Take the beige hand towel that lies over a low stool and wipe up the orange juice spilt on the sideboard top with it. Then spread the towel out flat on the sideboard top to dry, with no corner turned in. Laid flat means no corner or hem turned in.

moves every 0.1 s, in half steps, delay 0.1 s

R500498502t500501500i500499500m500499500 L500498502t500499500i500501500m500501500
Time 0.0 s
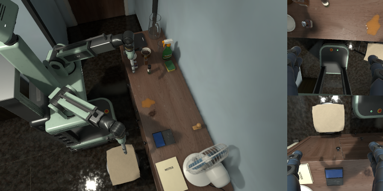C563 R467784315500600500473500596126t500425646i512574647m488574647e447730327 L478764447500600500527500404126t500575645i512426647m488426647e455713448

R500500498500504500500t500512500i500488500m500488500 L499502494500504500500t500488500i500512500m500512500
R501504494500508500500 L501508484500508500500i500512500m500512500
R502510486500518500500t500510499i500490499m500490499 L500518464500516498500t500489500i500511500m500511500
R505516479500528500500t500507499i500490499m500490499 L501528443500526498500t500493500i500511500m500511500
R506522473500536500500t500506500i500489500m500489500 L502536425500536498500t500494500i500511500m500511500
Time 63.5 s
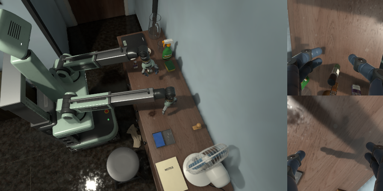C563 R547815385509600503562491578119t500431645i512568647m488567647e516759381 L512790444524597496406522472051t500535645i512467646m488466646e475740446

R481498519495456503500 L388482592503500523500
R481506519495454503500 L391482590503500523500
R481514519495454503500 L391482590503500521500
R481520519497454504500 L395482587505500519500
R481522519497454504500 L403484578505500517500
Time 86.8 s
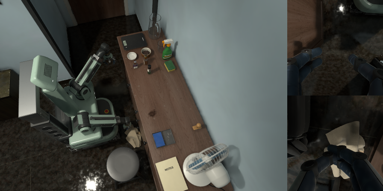C563 R454993397495600499589505546000t500507637i512493643m488492643e439917392 L416878531503600503404503472051t500535645i512467646m488466646e400828512

hold
Rt500486505
hold
Rt500486505i500513506m500513506
Rt500486505m500514506
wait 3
Rt500487505
hold
hold
Rt500487505
Rt500487504m500515507
Ri500514507
Rt500487504i500515507
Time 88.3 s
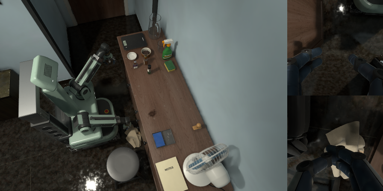C563 R454993397495600499589505546000t500504636i512491642m488490642e439917392 L416878531503600503404503472051t500535645i512467646m488466646e400828512

Rt500487504
Rt500490503i500514506m500514506
Rt500472509i500516507m500516507
Rt500431506i500514506m500514506
Rt500429505
hold
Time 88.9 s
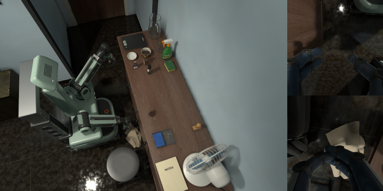C563 R454993397495600499589505546026t500456645i512499646m488498646e439917392 L416878531503600503404503472051t500535645i512467646m488466646e400828512

Rt500484498i500500499m500501499
Rt500521502i500485491m500486491
Rt500542500i500474482m500475482
Rt500541497i500478483m500478484
Rt500488499i500516508m500516508
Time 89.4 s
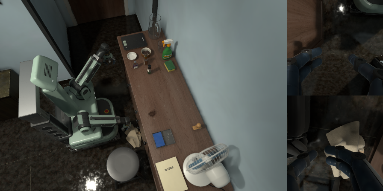C563 R454993397495600499589505546000t500470643i512481633m488481633e439917392 L416878531503600503404503472051t500535645i512467646m488466646e400828512

Rt500481500
Rt500494501
Rt500495500i500509504m500509504
Rt500489501
Rt500488500
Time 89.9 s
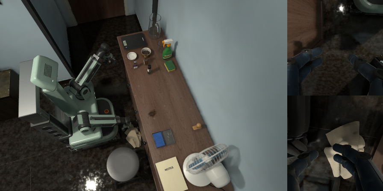C563 R454993397495600499589505546031t500455645i512504647m488504647e439917392 L416878531503600503404503472051t500535645i512467646m488466646e400828512

Rt500496500
Rt500505500
Rt500508501
Rt500508500
Rt500506500
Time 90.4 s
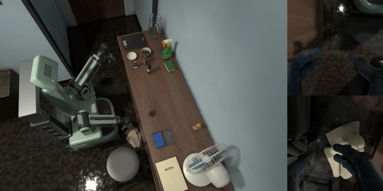C563 R454993397495600499589505546035t500452646i512504647m488504647e439917392 L416878531503600503404503472051t500535645i512467646m488466646e400828512

Rt500505500
Rt500505500
Rt500505500
Rt500505500
Rt500505500
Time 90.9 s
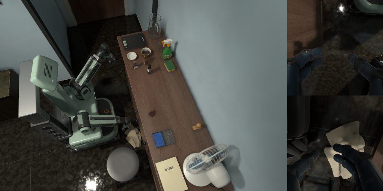C563 R454993397495600499589505546026t500461646i512504647m488504647e439917392 L416878531503600503404503472051t500535645i512467646m488466646e400828512

Rt500505500
Rt500505500
Rt500505500
Rt500505500
Rt500505500
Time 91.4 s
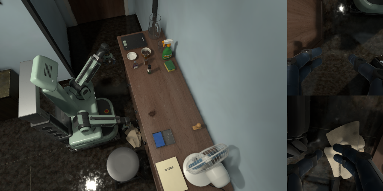C563 R454993397495600499589505546020t500467646i512504647m488504647e439917392 L416878531503600503404503472051t500535645i512467646m488466646e400828512

Rt500505500
Rt500505500
Rt500506500
Rt500506500
Rt500506500
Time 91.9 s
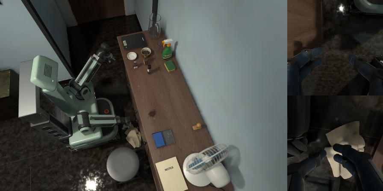C563 R454993397495600499589505546011t500476646i512504647m488504647e439917392 L416878531503600503404503472051t500535645i512467646m488466646e400828512

Rt500506500
Rt500506500
Rt500506500
R500496500t500497500i500516500m500516500
R497490504t500488500i500523500m500523500
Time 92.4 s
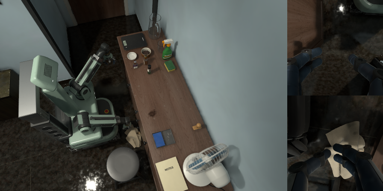C563 R454993397495600499589505546003t500484646i512504647m488504647e439917392 L416878531503600503404503472051t500535645i512467646m488466646e400828512

R494484509502498500500t500488500
R492480511504498501500
R492482511504514501500
R495488507500554500500m500502500
R497494504498594500500
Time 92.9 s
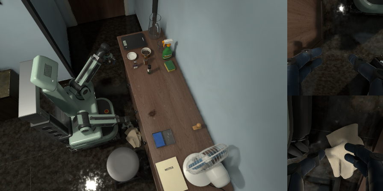C563 R453990398495600501590505543038t500472646i512526647m488526647e438914392 L416878531503600503404503472051t500535645i512467646m488466646e400828512

R498496500496618501500
R500498500494628501500
R500498500494630501500
R500500500494630501500
R500500500494630501500
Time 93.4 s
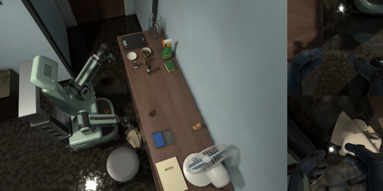C563 R453990399495600501588505452038t500472646i512527647m488527647e437914392 L416878531503600503404503472051t500535645i512467646m488466646e400828512

R500500500493630503500
R500498500493630503500
R500498500493630503500
R500498500494632501500
R500500500492632501500
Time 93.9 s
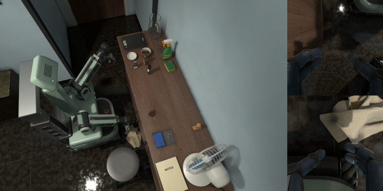C563 R453990399495600502522503402038t500472646i512527647m488527647e437914392 L416878531503600503404503472051t500535645i512467646m488466646e400828512

R500500500492630501500
R500500500494614501500
R500498500496576501500
hold
hold
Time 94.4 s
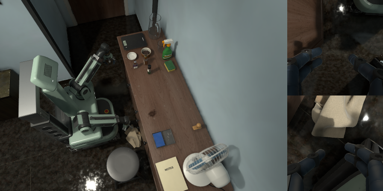C563 R453990399495600501446498416038t500472646i512527647m488527647e437914392 L416878531503600503404503472051t500535645i512467646m488466646e400828512

hold
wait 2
R500504500 L500504500
R500516500e500516498 L500514500e500516500
R500532500e500532498 L500530500e500532500
R500546500e500546498 L500546500e500546498
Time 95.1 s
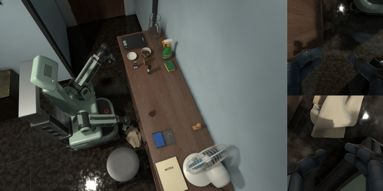C563 R453992399495600501444498417038t500472646i512527647m488527647e437916392 L416881531503600503404503472051t500535645i512467646m488466646e400830512

R500556500e500556498 L500556500e502556500
R500552500e500552498 L500552500e500554500
R500550500e500550498 L500548500e500550498
R500550500e500552498 L502550500e502552500
R500552500e500554498 L502552500e502554500
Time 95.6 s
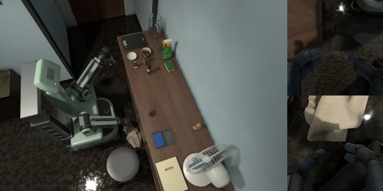C563 R453999399495600501444498417038t500472646i512527647m488527647e438927392 L416892531503600503404503472051t500535645i512467646m488466646e400841512

R500556500e500556498 L500556500e500558498
R500554500e500556498 L500554500e502556500
R500554500e500556498 L500554500e500556500
R500556500e500556498 L500556500e500558498
R500556500e500556500 L500556500e500558498
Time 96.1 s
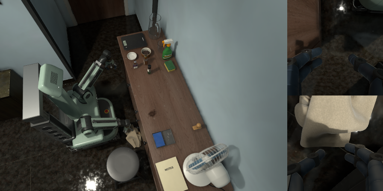C563 R453999399495600501444498417038t500472646i512527647m488527647e437939392 L416904531503600503404503472051t500535645i512467646m488466646e400853512

R500556500e500556500 L500554500e502556500
R500548500e500548498 L500546500e500548498
R500538500e500540498 L500538500e500540498
R500524500e498528498 L500524500e502530500
hold
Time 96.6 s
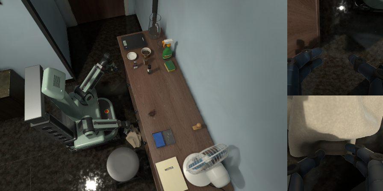C563 R453999399495600501444498417038t500472646i512527647m488527647e437949392 L416914531503600503404503472051t500535645i512467646m488466646e400863512

hold
R500500500
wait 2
R502504498502502500500
R505510497
R505514497
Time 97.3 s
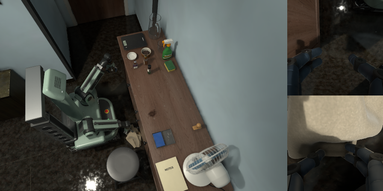C563 R453999398495600501444498417038t500472646i512527647m488527647e438950392 L416914531503600503404503472051t500535645i512467646m488466646e400864512

R502516498
R502514500
R500510500
R500506500
hold
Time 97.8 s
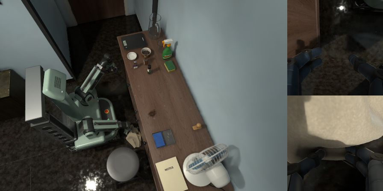C563 R454999398495600502444499417038t500472646i512527647m488527647e438952391 L415914531503600503404503472051t500535645i512467646m488466646e400864512

hold
Rt500505500i500495500m500494500
hold
Rt500505500i500495500
Rt500505500i500495500m500494500
Rt500505500i500495500m500494500
Rt500505500i500495500m500494500
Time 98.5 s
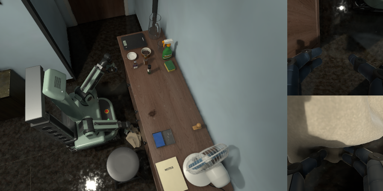C563 R454999398495600502444499417028t500476646i512523647m488520647e438952391 L415914531503600503404503472051t500535645i512467646m488466646e400864512

Rt500506500i500495500m500494500
Rt500506500i500495500m500494500
Rt500506500i500495500m500494500
Rt500506500i500495500m500494500
Rt500506499i500495500m500493499
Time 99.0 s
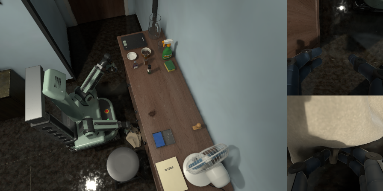C563 R454999398495600502444499417013t500484646i512517647m488512647e438952391 L416914531503600503404503472051t500535645i512467646m488466646e400864512

Rt500506499i500495500m500493499
Rt500505500i500495500m500494499
Rt500505500i500495500m500494500
Rt500500501i500495500
Rt500500499i500495500m500493499
